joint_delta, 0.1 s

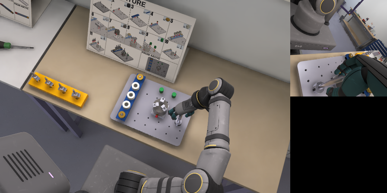R joints -102 -45 -96 99 -11 92 -111, 371 -39 106, 0 0 -100, -54 84 -1, 32, tips 12 17 104, 18 62 105, 3 62 106. Torso joints 475. Base. Camera 9 -63 1126, 34 16 -93, 44 -90 1

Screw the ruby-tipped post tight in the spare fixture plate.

R501500500499500502500497t500502500i500497500m501496500 B500500500
